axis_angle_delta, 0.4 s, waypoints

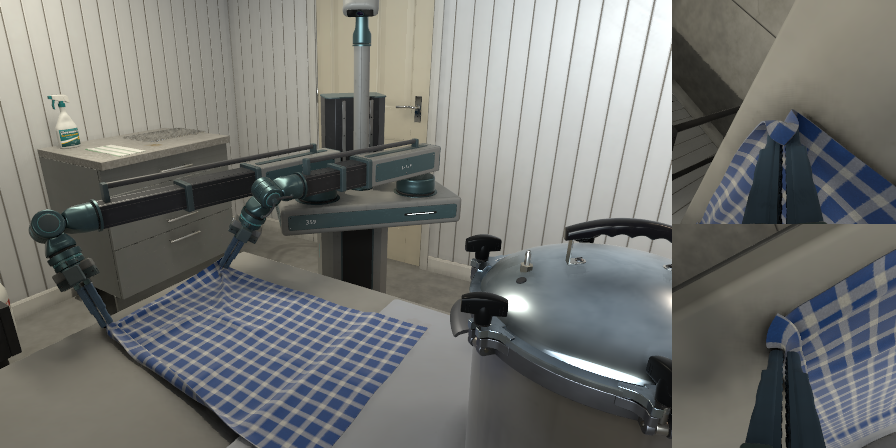R 542 -730 32, 31 42 -85, -31 89 33, 3. L 299 -473 35, -9 -53 -85, 5 85 -53, 3. Camera 1536 -402 597, -92 18 -35, 20 98 -1

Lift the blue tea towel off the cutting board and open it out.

right position: 0.2 -0.1 0.0; rotation: 0.25 -0.62 0.74 0.8; gripper: 0.6
left position: 0.1 -0.1 0.0; rotation: -0.38 -0.79 -0.49 0.3; gripper: 0.5
